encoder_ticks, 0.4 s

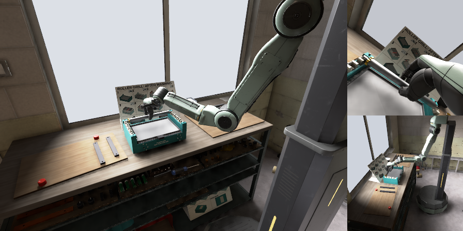R joints -37 17 86 -32 -60 39, 655 328 128, 27 0 -96, 96 6 27, 16, tips 19 38 148, 30 73 150, 8 73 149, -14 52 67. Torso joints 697. Base. Camera -350 574 633, 83 -34 -44, -38 -92 -1
1623,2244,3027,1689,1364,2490,16,19,38,148,30,73,150,8,73,149,-14,52,67,697,0,0,2048

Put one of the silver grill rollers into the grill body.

1623,2241,3014,1684,1377,2500,2,20,55,143,29,64,147,7,65,146,-14,51,67,697,0,0,2048
